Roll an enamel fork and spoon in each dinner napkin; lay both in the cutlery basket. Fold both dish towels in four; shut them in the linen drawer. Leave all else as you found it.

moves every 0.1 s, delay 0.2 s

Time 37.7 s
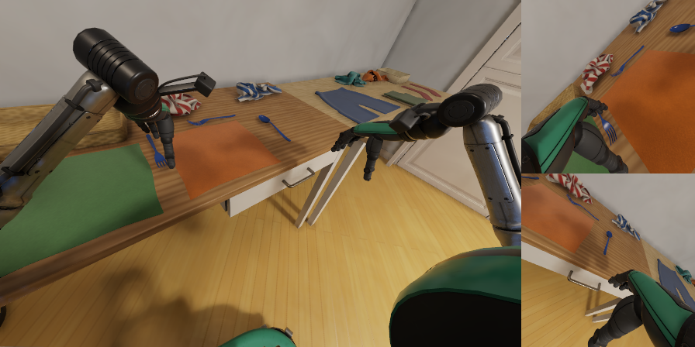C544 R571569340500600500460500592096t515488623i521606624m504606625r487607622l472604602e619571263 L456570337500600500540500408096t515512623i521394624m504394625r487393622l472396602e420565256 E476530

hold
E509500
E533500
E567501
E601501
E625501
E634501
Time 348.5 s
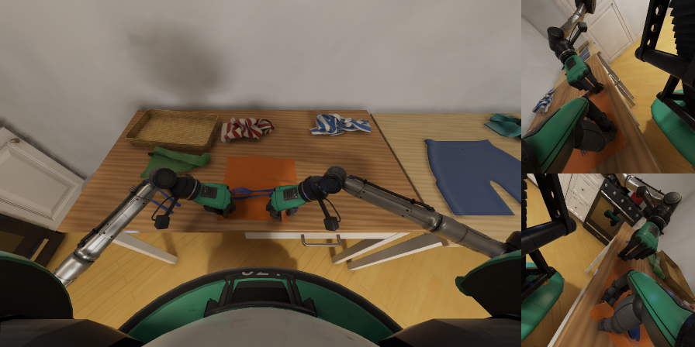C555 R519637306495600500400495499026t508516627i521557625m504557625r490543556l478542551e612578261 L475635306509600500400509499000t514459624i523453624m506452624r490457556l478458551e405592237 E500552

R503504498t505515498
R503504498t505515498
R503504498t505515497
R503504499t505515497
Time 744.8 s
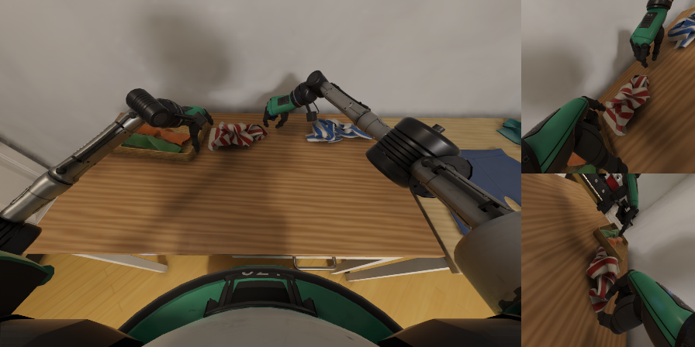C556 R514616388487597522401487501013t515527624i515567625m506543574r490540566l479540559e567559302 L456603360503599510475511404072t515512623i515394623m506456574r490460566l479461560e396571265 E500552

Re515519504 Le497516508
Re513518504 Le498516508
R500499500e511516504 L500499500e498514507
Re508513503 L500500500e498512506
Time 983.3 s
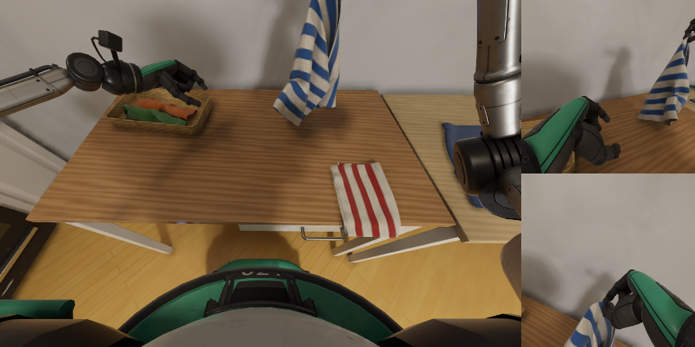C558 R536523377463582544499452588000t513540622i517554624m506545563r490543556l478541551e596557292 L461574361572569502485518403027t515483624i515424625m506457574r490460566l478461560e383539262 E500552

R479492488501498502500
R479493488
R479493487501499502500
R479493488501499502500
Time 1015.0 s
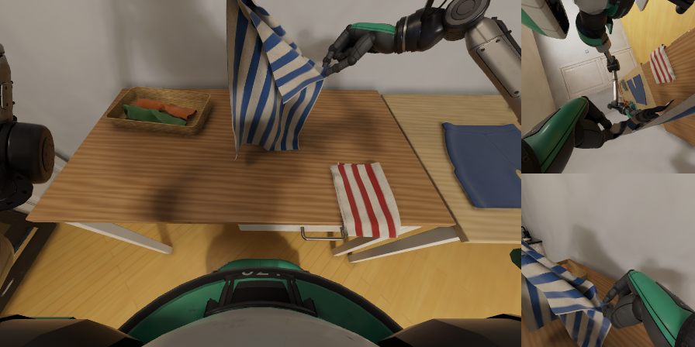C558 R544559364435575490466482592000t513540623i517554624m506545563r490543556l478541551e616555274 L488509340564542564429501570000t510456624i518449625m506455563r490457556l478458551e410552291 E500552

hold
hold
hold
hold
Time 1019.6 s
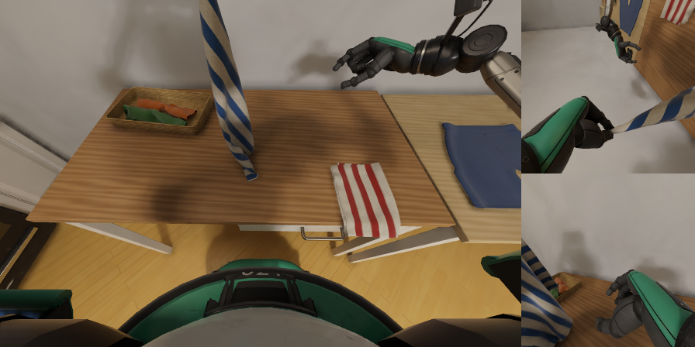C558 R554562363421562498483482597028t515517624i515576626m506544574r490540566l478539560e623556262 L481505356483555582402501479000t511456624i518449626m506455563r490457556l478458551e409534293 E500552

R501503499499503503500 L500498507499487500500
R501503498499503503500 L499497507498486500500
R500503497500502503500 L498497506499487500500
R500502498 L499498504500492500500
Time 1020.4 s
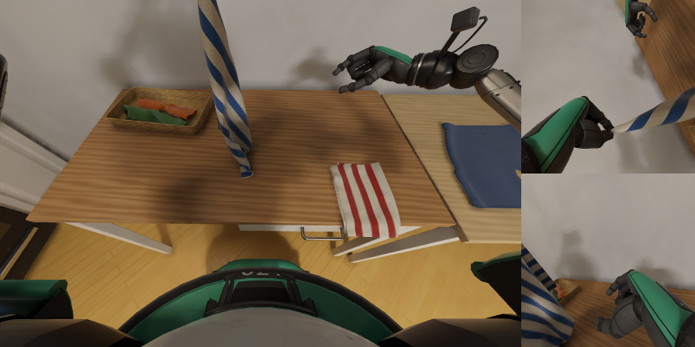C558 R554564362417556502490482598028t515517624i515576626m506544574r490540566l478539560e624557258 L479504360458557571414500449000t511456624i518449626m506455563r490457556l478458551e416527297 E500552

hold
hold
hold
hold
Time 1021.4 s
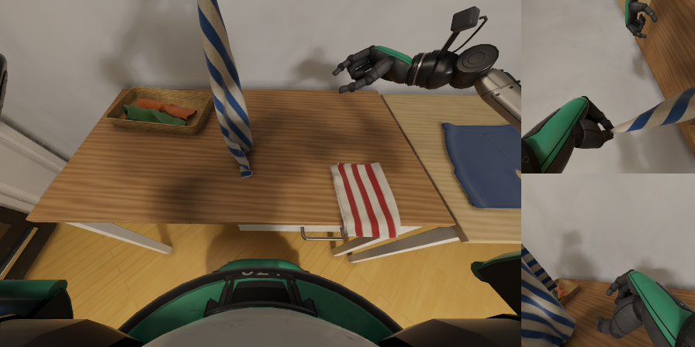C558 R554564362417556502490482598028t515517624i515576626m506544575r490540566l478539560e624557259 L479504360459557571414500449000t511456624i518449626m506455563r490457556l478458551e416527297 E500552

hold
hold
hold
hold
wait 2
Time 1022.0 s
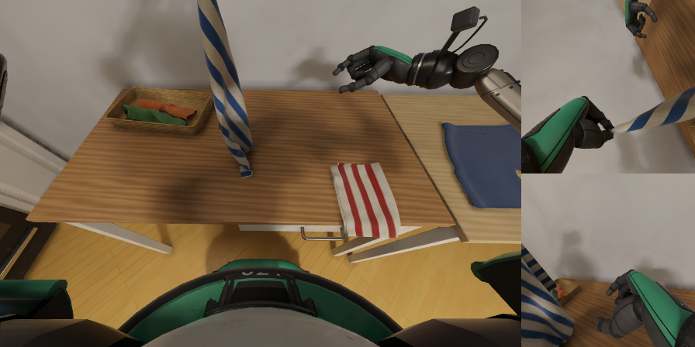C558 R554564362417556502490482598028t515517624i515576626m506544574r490540566l478539560e624557258 L479504360459557571414500449000t511456624i518449626m506455563r490457556l478458551e416527297 E500552

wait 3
R500495499e499497500 L499495499e501496499
R500487499e496496500 L499487498e503491499
R500478499e493493500 L500478498e505485498
R500474499e491491501 L500474498e506481497
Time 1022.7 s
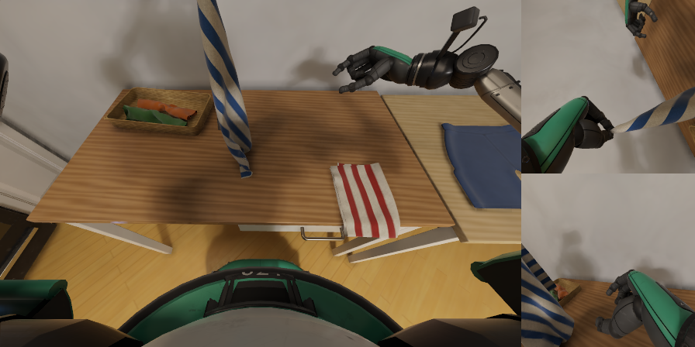C558 R554564362417556502490482598028t515517624i515576626m506544575r490540566l478539560e624557259 L479504360458557571414500449000t511456624i518449626m506455563r490457556l478458551e416528297 E500552

R500470499e491488501 L500470499e506477497
R499474499e492487501 L500474500e504478497
R500478500e493486500 L500479500e503481497
R500479501e493486500 L500479500e503481497
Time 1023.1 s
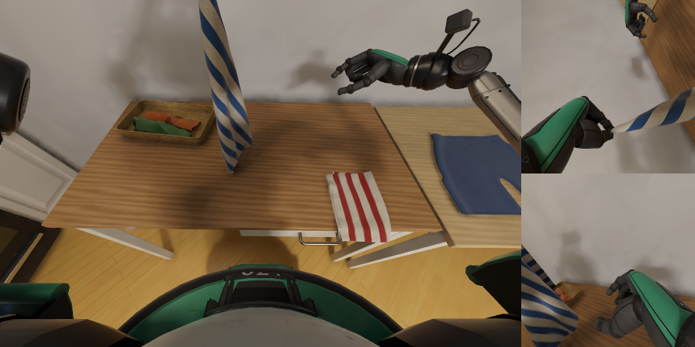C556 R554562365417556502490482598028t515517624i515576626m506544575r490540566l478539560e621564263 L479502363459557571414500449000t511456624i518449626m506455563r490457556l478458551e419530300 E500552

R500478501e493485501 L500477501e503480497
R499480500e493485500 L500479501e502481497
R500479500e493485500 L500479500e502481497
R500479500e493486500 L500479500e502481498
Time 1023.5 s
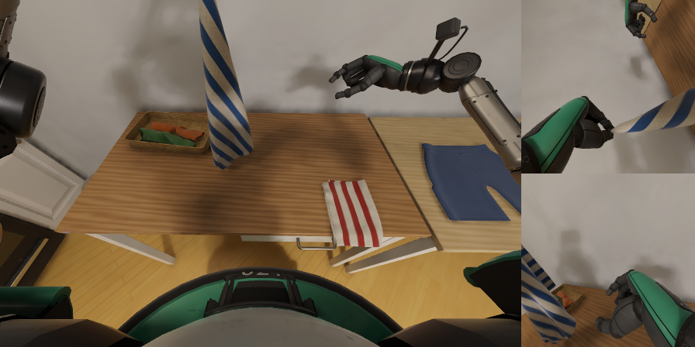C554 R554563368417556502490482598028t515517624i515576626m506544575r490540566l478539560e618567266 L479503366459558571414500449000t511456624i518449626m506455563r490457556l478458551e420531301 E500552

R500482500e492488501 L500482501e503484498
R500489500e491491499 L500488501e501488498
Re492497500 Le501495499
L500500500
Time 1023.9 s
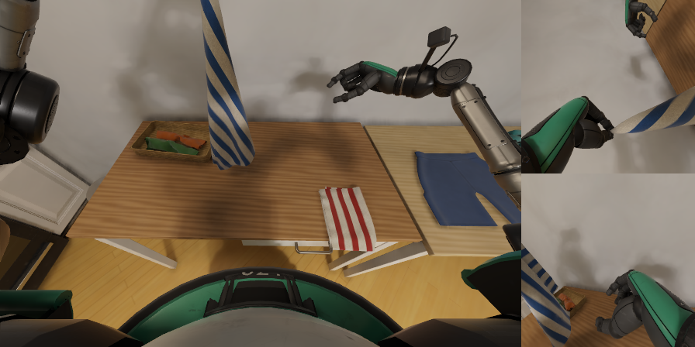C553 R554565370417556502490482598028t515517624i515576626m506544575r490540566l478539560e615571268 L479505368459557571414500449000t511456624i518449626m506455563r490457556l478458551e421533303 E500552

R499501500
hold
hold
hold
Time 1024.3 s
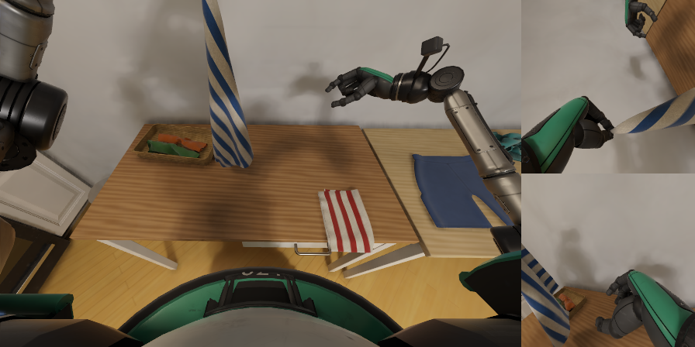C553 R554567371417556502490482598028t515517624i515576626m506544575r490540566l478539560e613573268 L479507369459558571414500449000t511456624i518449626m506455563r490457556l478458551e421534302 E500552

B498500500
B490497500
B477492499
B464487499
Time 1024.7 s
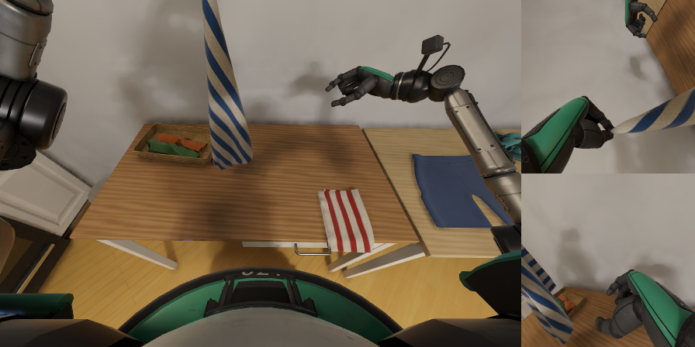C553 R554567370417556502490482598028t515517624i515576626m506544575r490540566l478539560e613573268 L479507369459558570414500449000t511456624i518449626m506455563r490457556l478458551e421534302 E500552

B456484498
B452483498
B454484498
B461486499
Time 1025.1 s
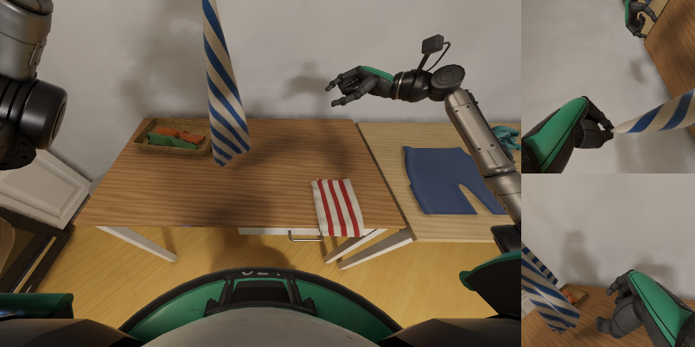C553 R554567371417556502490482598028t515517624i515576626m506544575r490540566l478539560e612573271 L479507369459558571414500449000t511456624i518449626m506455563r490457556l478458551e420534305 E500552

B474491499
B488496499
hold
hold
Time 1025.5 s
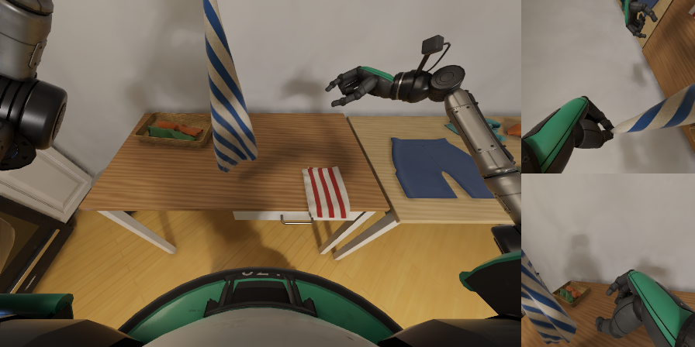C553 R554566371417556502490482598028t515517624i515576626m506544575r490540566l478539560e612573270 L479506369458557571414500449000t511456624i518449626m506455563r490457556l478458551e421534305 E500552

hold
R501498498500500500500
hold
hold
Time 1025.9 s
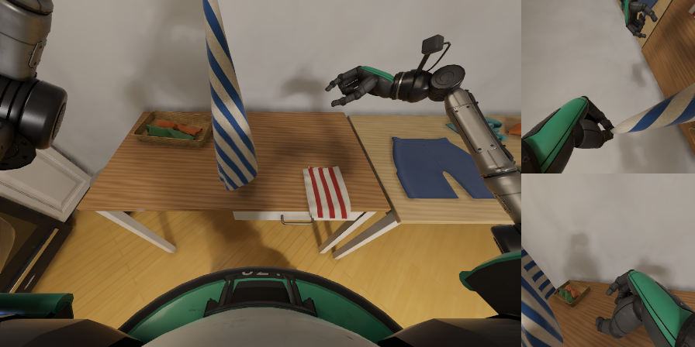C553 R554567370417556502490483598028t515517624i515576626m506544575r490540566l478539560e613573267 L479507369459558570414500449000t511456624i518449626m506455563r490457556l478458551e422534302 E500552

hold
hold
hold
hold
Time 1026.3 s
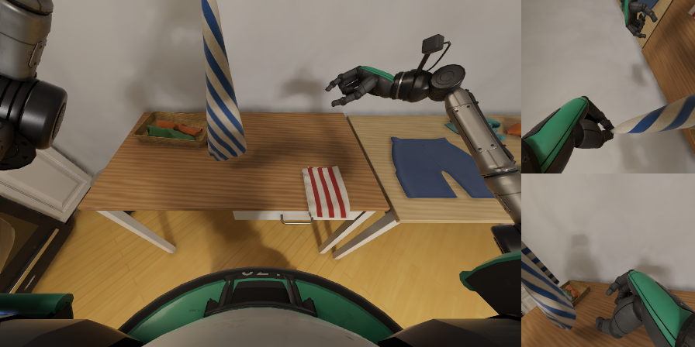C553 R554566371417556502490482598028t515517624i515576626m506544575r490540566l478539560e613573268 L479507369459557571414500449000t511456624i518449626m506455563r490457556l478458551e421534303 E500552

hold
hold
hold
hold
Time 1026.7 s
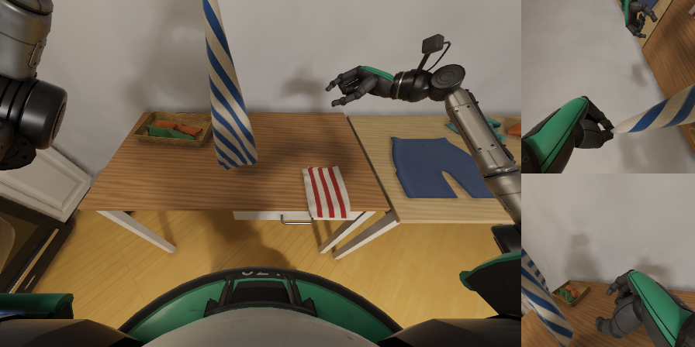C553 R554566371417556502490482598028t515517624i515576626m506544575r490540566l478539560e613573268 L479507369459557571414500449000t511456624i518449626m506455563r490457556l478458551e421534303 E500552

hold
hold
L501499498500505500500
L501499496501510500500
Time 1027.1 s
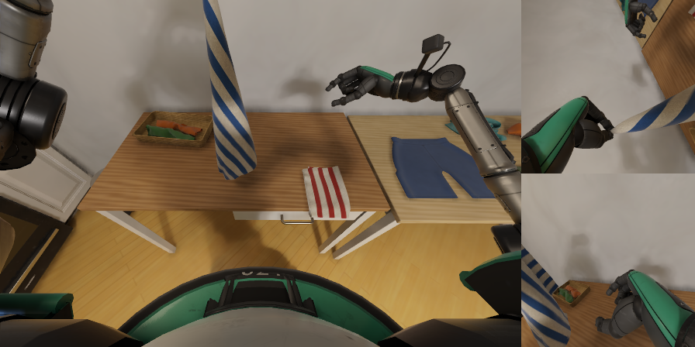C553 R554567371417556502490482598028t515517624i515576626m506544575r490540566l478539560e613573268 L479507369459558571414500449000t511456624i518449626m506455563r490457556l478458551e421534302 E500552

L501500495501512500500
L501500496501512500500
L502500496501512500500
L502500496501512500500
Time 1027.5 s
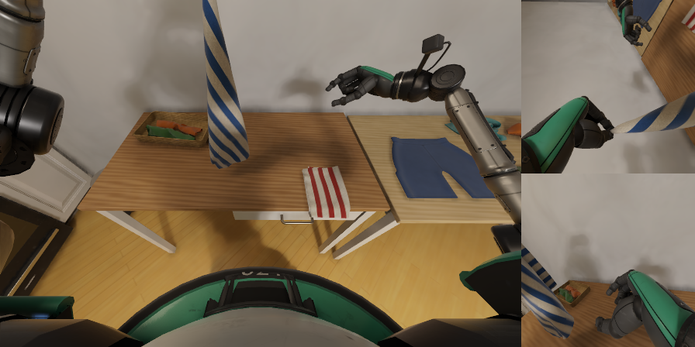C553 R554566371417556502490482598028t515517624i515576626m506544575r490540566l478539560e613573268 L480507368468557576408501461000t510456624i518449625m506455563r490457556l478458551e419536302 E500552

L502500496501512500500
L502499496501512499500
L502499496500512499500
L501499496500512500500
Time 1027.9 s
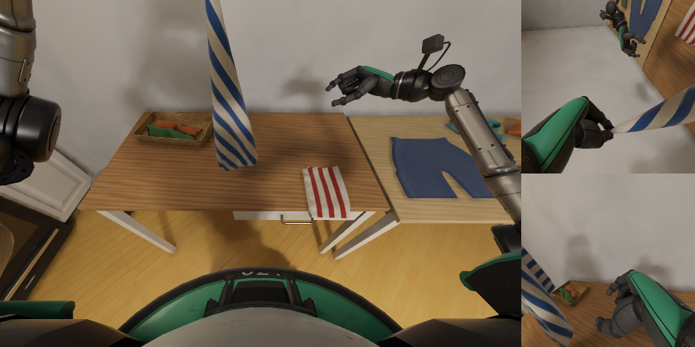C553 R554566371417556502490482598028t515517624i515576626m506544575r490540566l478539560e613573268 L481507366481555581403501477000t510456624i518450625m506455563r490457556l478458551e417539300 E500552

L501500496501512500500
L502500496501512500500
L502500496500512500500
L502499497500512500500
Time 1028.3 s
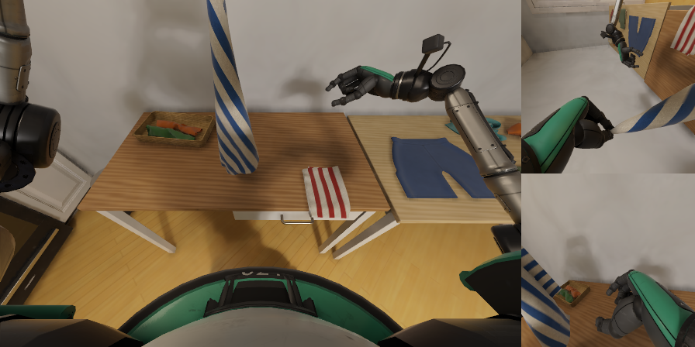C553 R554566371417556502490482598028t515517624i515576626m506544575r490540566l478539560e613573268 L483507365496555584400502494000t510456624i518450625m506455563r490457556l478458551e415542299 E500552

L502500497501512500500
L502500497501512500500
L502500497501512500500
L502500497500513500500
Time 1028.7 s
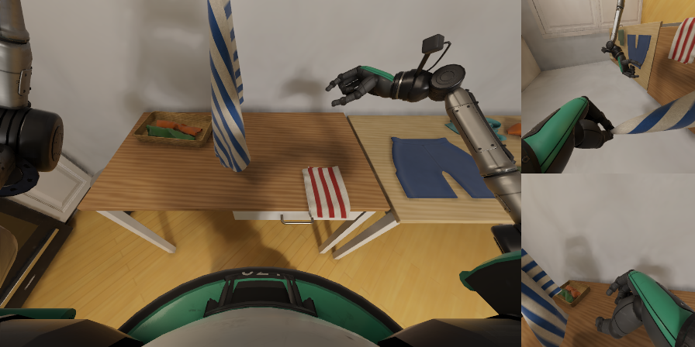C553 R554566371417556502490482598028t515517624i515576626m506544575r490540566l478539560e613573268 L484506364510554584401501511000t510457624i518450625m506455563r490457556l478458551e415544299 E500552

L502499496500513500500
L501499497501512499500
L502499497501512499500
L502500496501512500500
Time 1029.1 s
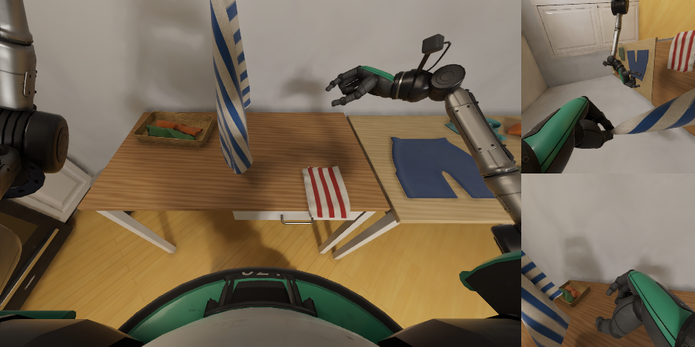C553 R554566371417556502490482598028t515517624i515576626m506544575r490540566l478539560e613573268 L485506362525553581404501529000t510457624i518450625m506455563r490457556l478458551e415545299 E500552

L502500496501512500500
L502500497500512500500
L502500498500512500500
L502500498501512500500
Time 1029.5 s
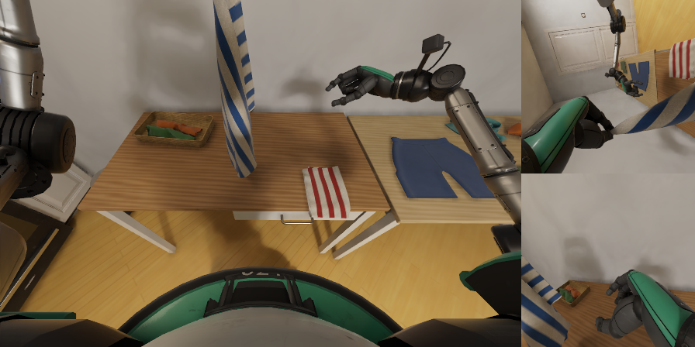C553 R554566371417556502490482598028t515517624i515576626m506544575r490540566l478539560e613573268 L487506361539551576411501545000t510457624i518451625m506455563r490457556l478458551e417546299 E500552

L502499498501512500500
L502499497501512500500
L503499497501512500500
L502500498500511500500
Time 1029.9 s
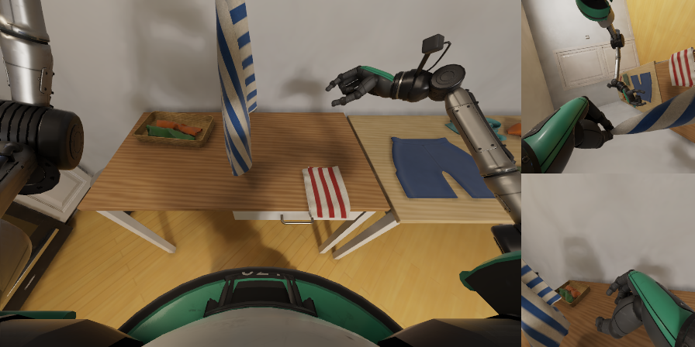C553 R554566371417556502490482598028t515517624i515576626m506544575r490540566l478539560e613573268 L488506360552551569420501559000t510457624i518451625m506455563r490457556l478458551e419546301 E500552

L501500499500507500500
hold
L500500500
hold
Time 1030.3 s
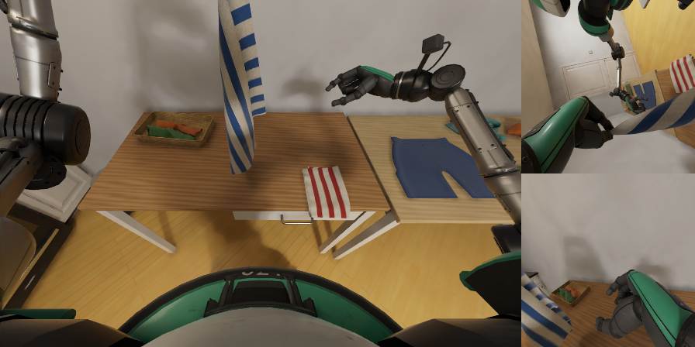C553 R554566371417556502490482598028t515517624i515576626m506544575r490540566l478539560e613573268 L489506359560550562428500569000t510457624i518451625m506455563r490457556l478458551e422544302 E500552

hold
hold
hold
hold
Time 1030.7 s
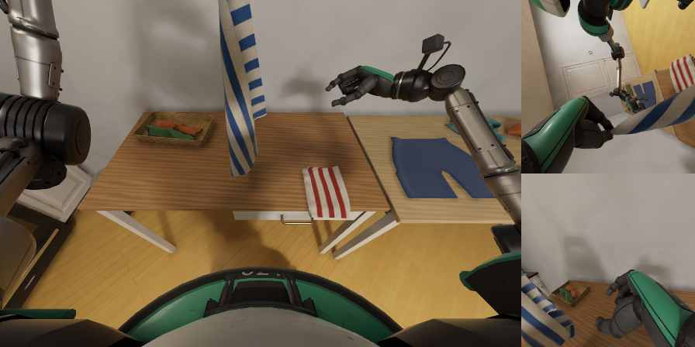C553 R554566371417556502490482598028t515517624i515576626m506544575r490540566l478539560e613573268 L489506359560550562428500569000t510457624i518451625m506455563r490457556l478458551e422545302 E500552

hold
hold
hold
hold
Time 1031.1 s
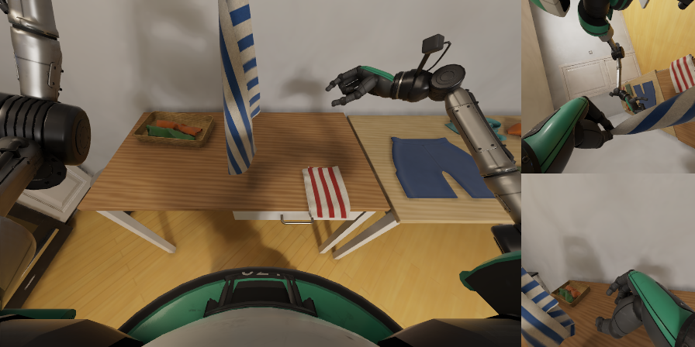C553 R554566371417556502490482598028t515517624i515576626m506544575r490540566l478539560e613573268 L489506359560550562428500569000t510457624i518451625m506455563r490457556l478458551e422545302 E500552

hold
hold
hold
hold
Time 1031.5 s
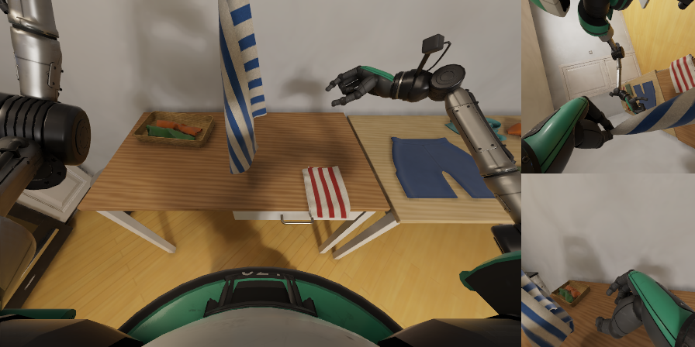C553 R554566371417556502490482598028t515517624i515576626m506544575r490540566l478539560e613573268 L489506359560550563428500569000t510457624i518451625m506455563r490457556l478458551e422545302 E500552

hold
hold
hold
hold
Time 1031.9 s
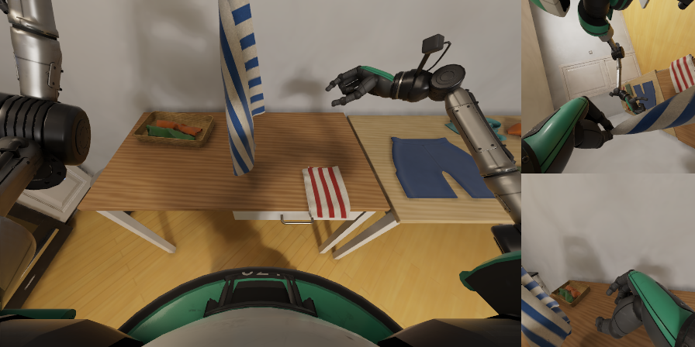C553 R554566371417556502490482598028t515517624i515576626m506544575r490540566l478539560e613573268 L489506359560550563428500569000t510457624i518451625m506455563r490457556l478458551e422545302 E500552

hold
hold
hold
hold
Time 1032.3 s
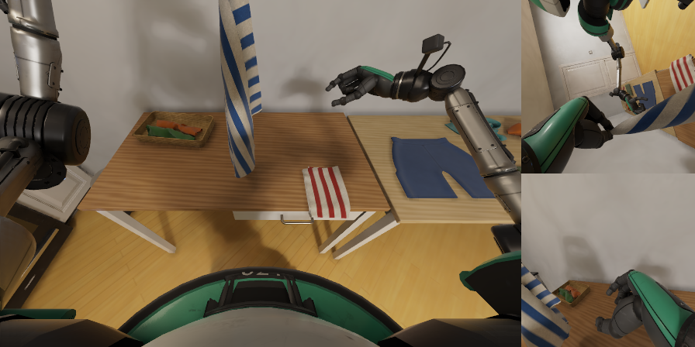C553 R554566371417556502490482598028t515517624i515576626m506544575r490540566l478539560e613573268 L489506359560550563428500569000t510457624i518451625m506455563r490457556l478458551e422545302 E500552

hold
hold
hold
hold
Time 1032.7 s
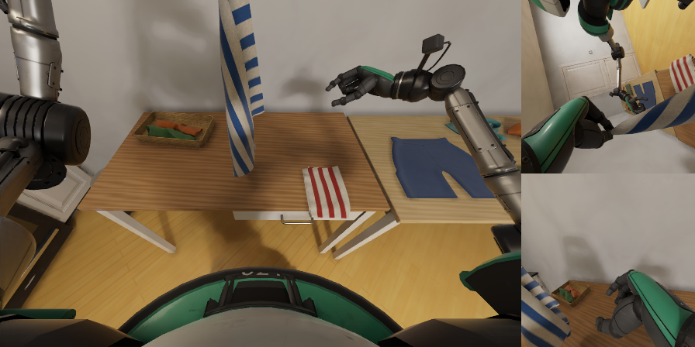C553 R554566371417556502490482598028t515517624i515576626m506544575r490540566l478539560e613573268 L489506359560550563428500569000t510457624i518451625m506455563r490457556l478458551e422545302 E500552

hold
hold
hold
hold
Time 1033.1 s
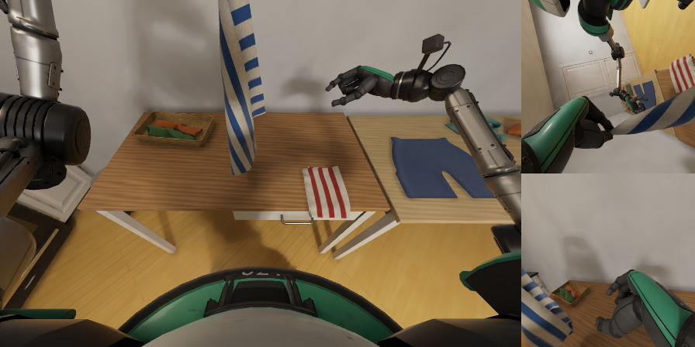C553 R554566371417556502490482598028t515517624i515576626m506544575r490540566l478539560e613573268 L489506359560550563428500569000t510457624i518451625m506455563r490457556l478458551e422545302 E500552

hold
hold
hold
hold
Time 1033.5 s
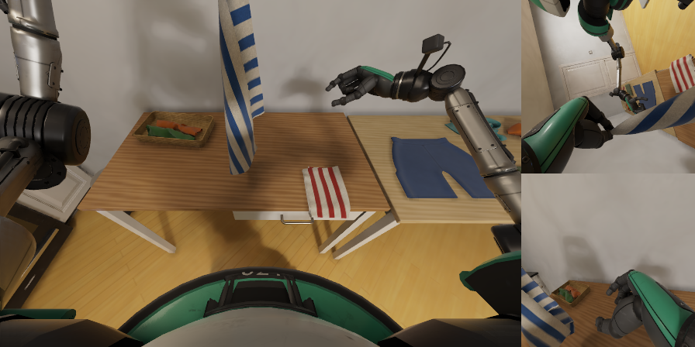C553 R554566371417556502490482598028t515517624i515576626m506544575r490540566l478539560e613573268 L489506359560550563428500569000t510457624i518451625m506455563r490457556l478458551e422545302 E500552

hold
hold
hold
hold
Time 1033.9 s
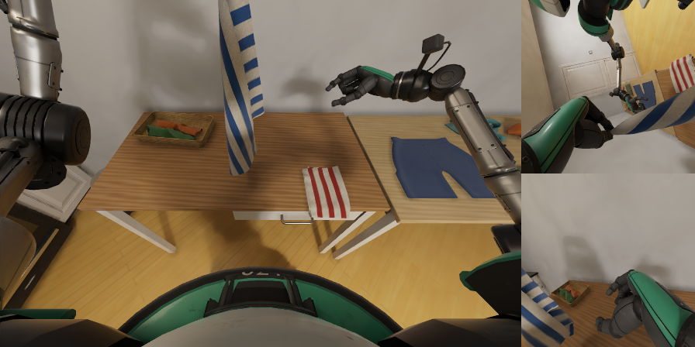C553 R554566371417556502490482598028t515517624i515576626m506544575r490540566l478539560e613573268 L489506359560550563428500569000t510457624i518451625m506455563r490457556l478458551e422545302 E500552

hold
hold
hold
hold
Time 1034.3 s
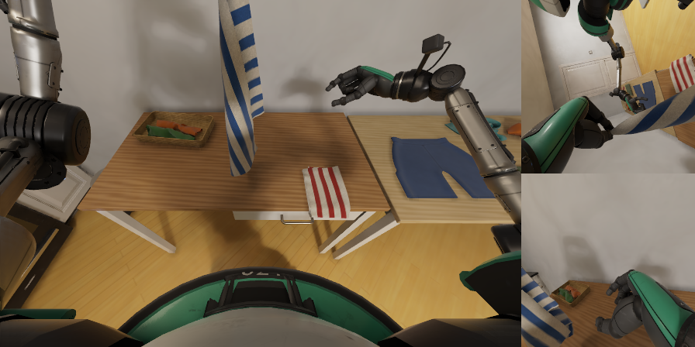C553 R554566371417556502490482598028t515517624i515576626m506544575r490540566l478539560e613573268 L489506359560550563428500569000t510457624i518451625m506455563r490457556l478458551e422545302 E500552

hold
hold
hold
hold
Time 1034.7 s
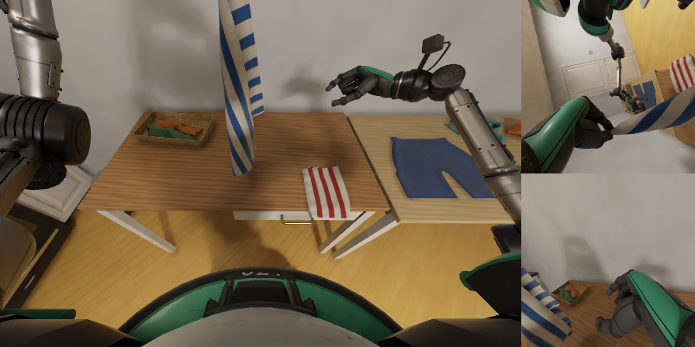C553 R554566371417556502490482598028t515517624i515576626m506544575r490540566l478539560e613573268 L489506359560550563428500569000t510457624i518451625m506455563r490457556l478458551e422545302 E500552

hold
hold
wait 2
R487502502498495502500t500504500i500495500
R474504504495490504500t500505499i500495499m500500499l501500499
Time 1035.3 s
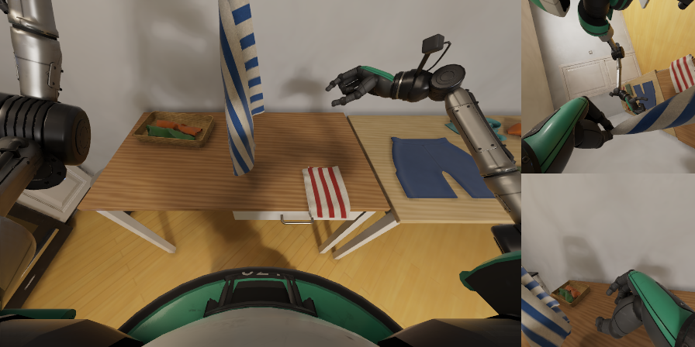C553 R554566371417556502490482598028t515517624i515576626m506544575r490540566l478539560e613573268 L489506359560550563428500569000t510457624i518451625m506455563r490457556l478458551e422545302 E500552

R467504505493487505500t500502500i500498500m499500500l501500500
R468504505493487505500t500503500i500496500m500500499
R467505505494487505500t501508499i501491499m500500498r500500498l500501498
R467506505494487505500t500502500i500497500m501500500r499500500l500501500
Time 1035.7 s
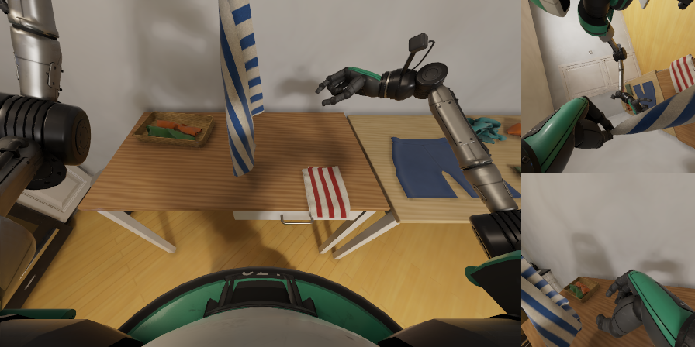C553 R546568371415552489480487597022t515521624i515572625m506544574r490540566l479539559e607574275 L489506359560550563428500569000t510457624i518451625m506455563r490457556l478458551e422545302 E500552

R467506505494487505500t499498500i499503500m500500501r500500501
R467505505494488505500t499496501l500500501
R467505505494488505500
R467505505494488505500
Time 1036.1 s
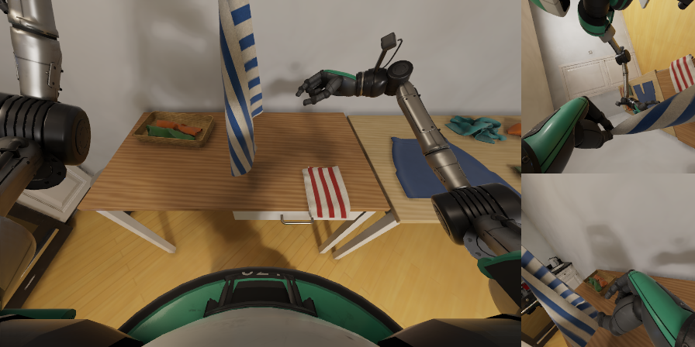C553 R532570373416544468462494592017t515524624i516569625m507544574r490540566l479540559e596574286 L489506359560550563428500569000t510457624i518451625m506455563r490457556l478458551e422545302 E500552

R467506505494487505500
R470505504494488504500
R480503502496493503500 L500500499500501500500
hold
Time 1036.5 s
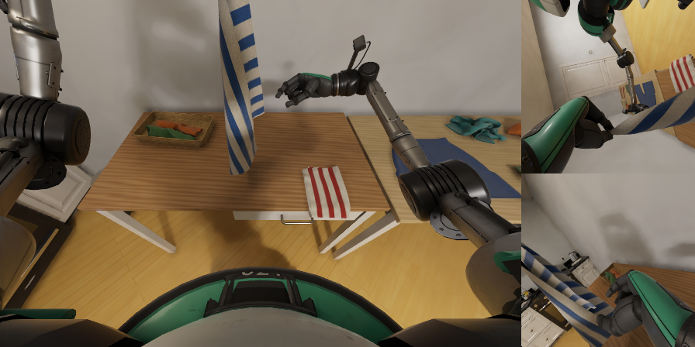C553 R519572374420534450446498584021t515522625i515572625m506544574r490540566l479539559e582570296 L489506359560550563428500569000t510457624i518451625m506455563r490457556l478458551e422545302 E500552

R500500500500500500500 L501499499
hold
hold
hold
